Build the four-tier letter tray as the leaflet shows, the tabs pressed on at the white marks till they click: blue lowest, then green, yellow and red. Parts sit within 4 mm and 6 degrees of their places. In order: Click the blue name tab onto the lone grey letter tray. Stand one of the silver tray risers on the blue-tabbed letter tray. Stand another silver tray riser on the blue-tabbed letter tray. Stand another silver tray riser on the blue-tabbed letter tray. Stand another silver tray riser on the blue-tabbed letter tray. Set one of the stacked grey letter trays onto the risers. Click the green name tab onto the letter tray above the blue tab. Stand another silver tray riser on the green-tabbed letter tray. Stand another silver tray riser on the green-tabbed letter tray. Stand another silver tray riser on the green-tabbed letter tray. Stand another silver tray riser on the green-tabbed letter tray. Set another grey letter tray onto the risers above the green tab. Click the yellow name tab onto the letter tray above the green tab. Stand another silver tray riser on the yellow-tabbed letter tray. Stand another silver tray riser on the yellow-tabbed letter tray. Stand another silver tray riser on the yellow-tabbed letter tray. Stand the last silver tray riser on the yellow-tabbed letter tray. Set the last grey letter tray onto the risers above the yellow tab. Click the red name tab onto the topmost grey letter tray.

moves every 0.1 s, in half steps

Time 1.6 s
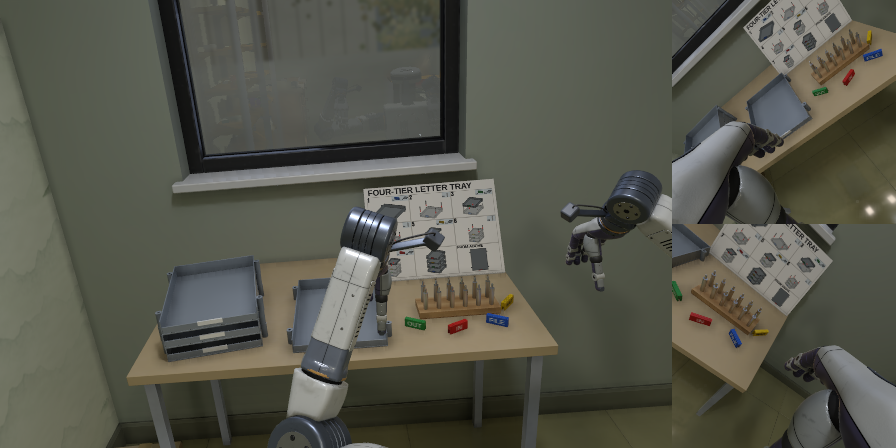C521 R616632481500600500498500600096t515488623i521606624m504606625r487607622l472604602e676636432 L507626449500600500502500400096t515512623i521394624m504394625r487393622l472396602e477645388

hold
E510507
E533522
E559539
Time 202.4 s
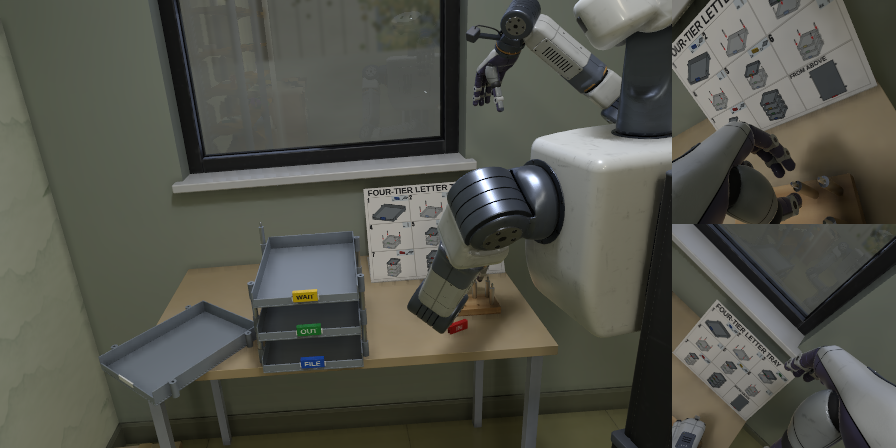C521 R588557567500600500480500598096t515488623i521606624m504606625r487607622l472604602e656560529 L582672562498600504535505407023t514472624i524434625m506434625r490460566l479461559e539639473

L501550501
L500538500t500495500i500504500m500505500
Lt500495500i500505500m500505500
L500502500500500500500t500496500m500505500
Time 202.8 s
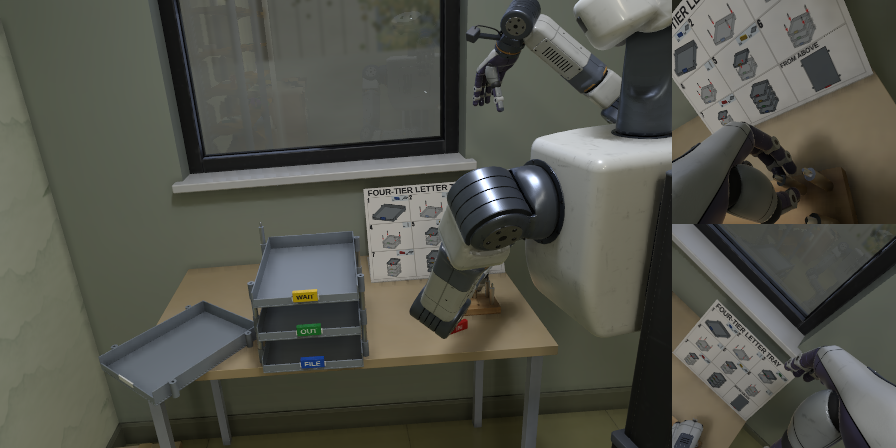C521 R588557567500600500480500598096t515488623i521606624m504606625r487607622l472604602e656560529 L582679562499600505535505407011t515466625i524439625m507440625r490460566l479461559e540640471

Lt500495500i500505500m500505500
L500500500t500500499i500505500m500500499
Li500505500
Lt500500499i500505500
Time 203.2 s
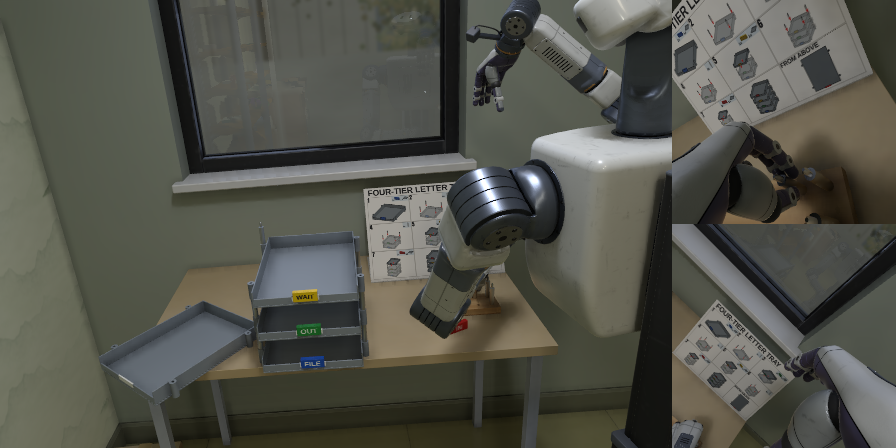C521 R588557567500600500480500598096t515488623i521606624m504606625r487607622l472604602e656560529 L582679562499600505535505407007t515465624i524445626m507441625r490460566l479461559e540640471

Lt500495499i499500499m500503499
Lt501491498i499502498m499505499r500499498l500500499
L500496500t501489497i499502498m499506498r500500497l500500497
L500472500t500491498i499504499e492492508
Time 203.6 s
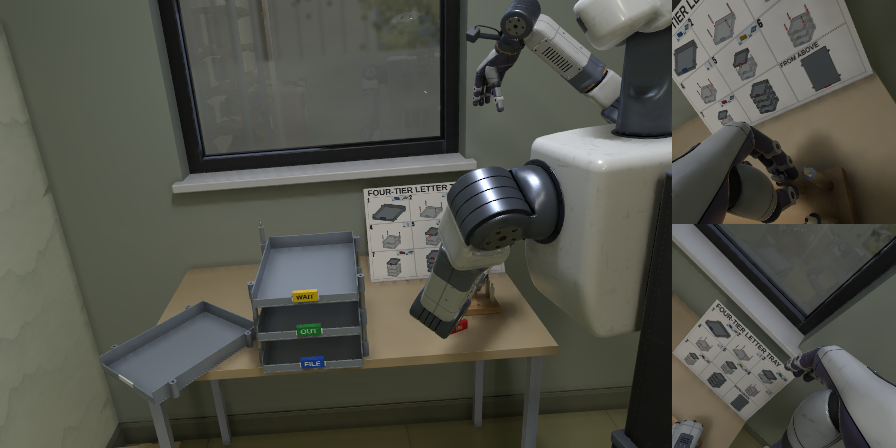C521 R588557567500600500480500598096t515488623i521606624m504606625r487607622l472604602e656560529 L582679562499600505535505407004t516463624i524446625m506442625r490460564l479461558e540640471

L497444500r500500497l501500498
L490414499r500500497l501499498
L483398494500498500500l501499498
L470390490500496500500t500491497r500500497l500500498
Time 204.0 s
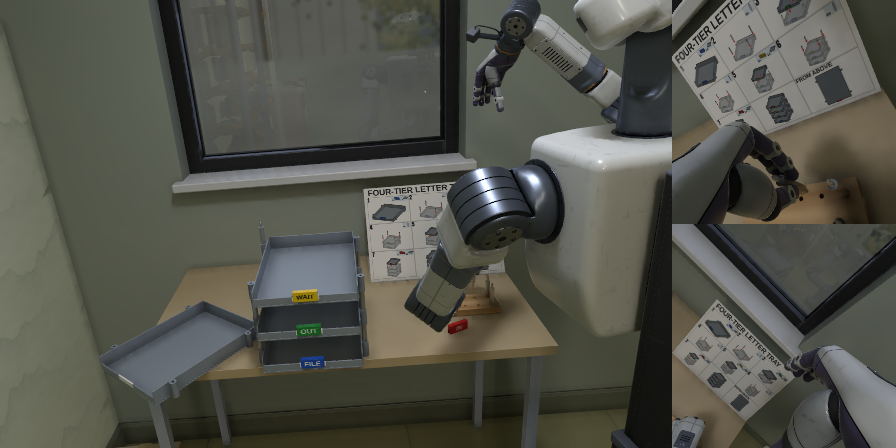C521 R588557568500600500480500598096t515488623i521606624m504606625r487607622l472604602e656560529 L580667562499600505535505407004t515463624i523447625m506442625r491460561l479460555e537638474

L456396484499494501500t500490496m500507497l500500498e472478520
L439404479499492501500t500489496i499504498r499499497l500500498e462478515
L428410476500490500500t500489496m500508497l500499498e452478511
L418424472500488500500e432472508
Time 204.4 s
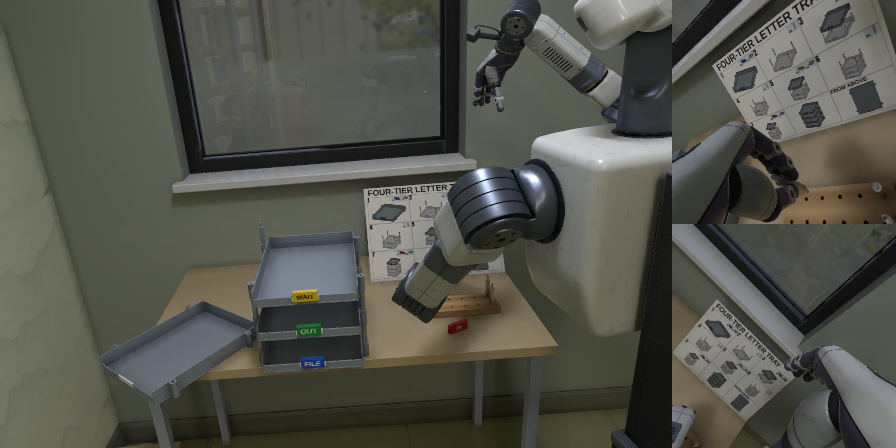C521 R588557567500600500480500598096t515488623i521606624m504606625r487607622l472604602e656560529 L571646558498600505540505408003t515462624i523447625m506442625r490460558l479460553e530634477

L408432470499488501500r500499499l500499499e426470503
L404442469499486501500e432478491
L400450467499486501500e438484483
L397458464499486501500t499489496m500508496r500499499
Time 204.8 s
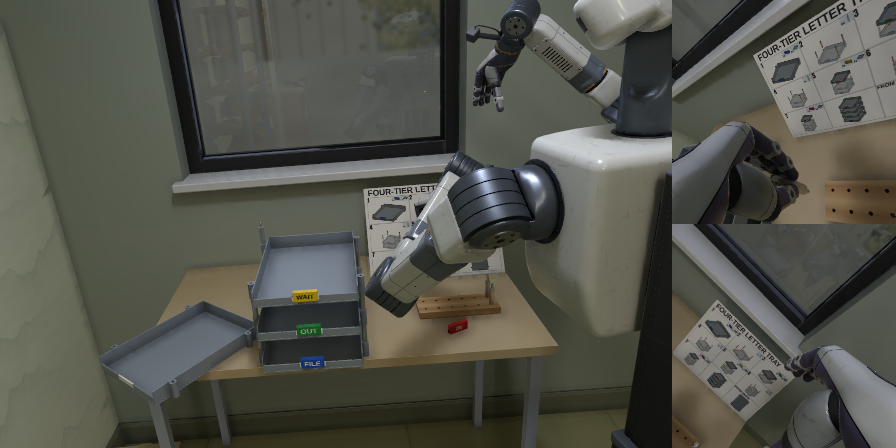C521 R588557567500600500480500598096t515488623i521606624m504606625r487607622l472604602e656560529 L550632551497600505549506413003t515462624i523447624m506442626r490459557l478458551e516629475

L395464463499486501500
L394470462500486500500
L393476463500484500500
L391478464499484501500
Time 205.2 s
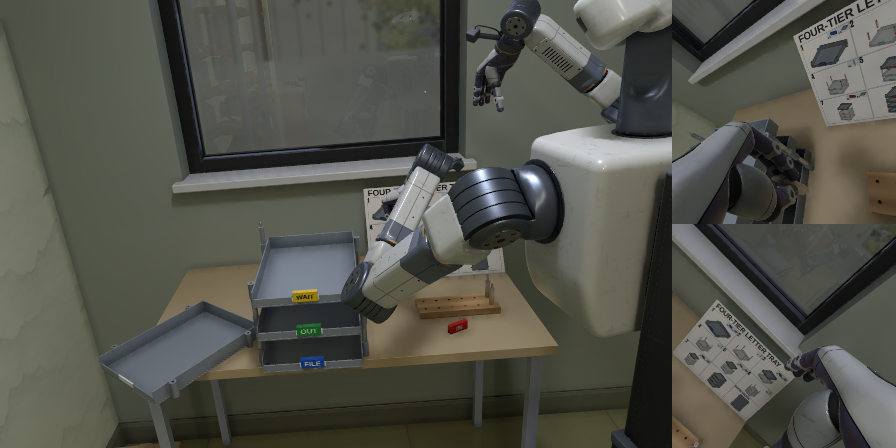C521 R588557567500600500480500598096t515488623i521606624m504606625r487607622l472604602e656560529 L529625544497600505557506418003t515463624i523447624m506442625r490458556l478458551e504628468

L390482463499484501500
L393484463499486501500t499488496i500502499m499509496r500499499e441484449
L391486462500486500500
L391486462499486501500
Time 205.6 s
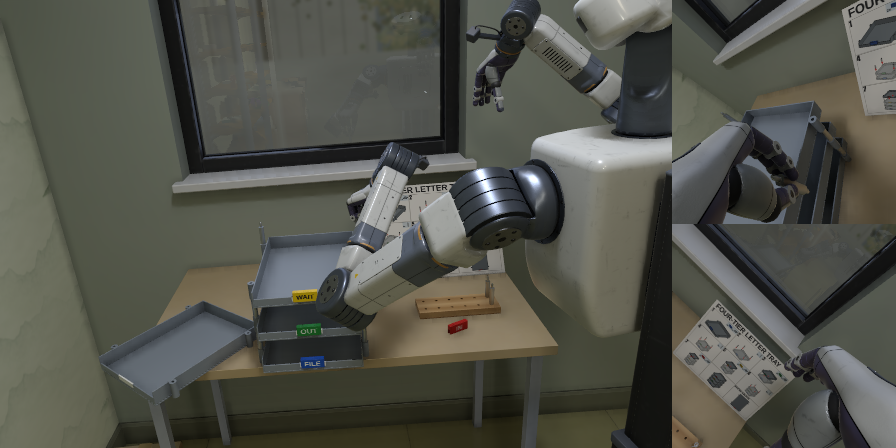C521 R588557567500600500480500598096t515488623i521606624m504606625r487607622l472604602e656560529 L507622536496600504565506425003t515462624i524447624m506442625r490457556l478458551e493625457

L391486462499484501500t499491497i499501500m500508496
L391486462500484503500t499489497i499502500m500509496
L390486463501484501500t498491497i500501500m500508496
L390486463500486500500t498492498
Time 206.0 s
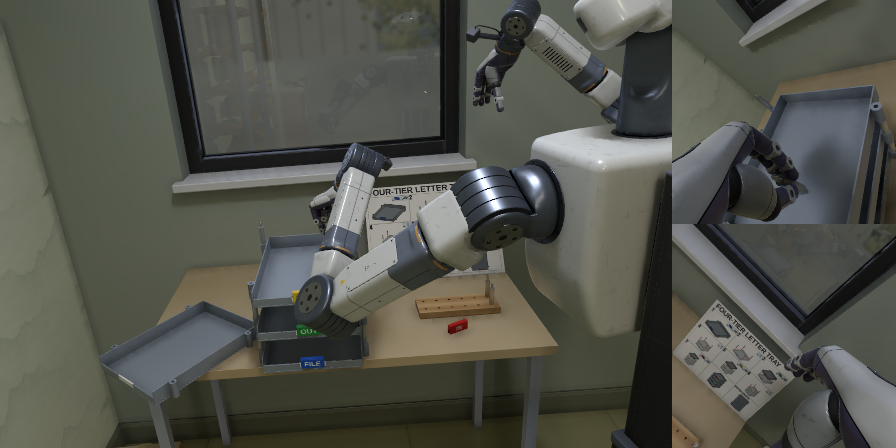C521 R588557567500600500480500598096t515488623i521606624m504606625r487607622l472604602e656560529 L485619528495600504573506432003t515462624i523447625m506442625r490457556l478458551e484622446

L390486463499484501500t499490496
L391486462499484501500t499489496i499502499m500509496
L391486462500484503500t499488496e470474450
L391488462501486501500t498490497i499501500
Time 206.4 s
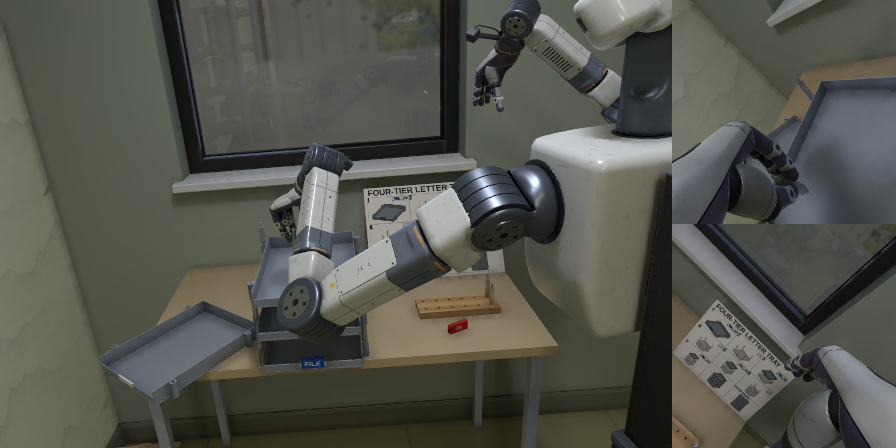C521 R588557567500600500480500598096t515488623i521606624m504606625r487607622l472604602e656560529 L463616520494600502580506440003t515462624i523448624m506442625r490457556l478458551e478617437

L391492462501486501500t499489496
L397510464500486500500m500510495
L408530467499486501500i500502499
L439546479499490501500
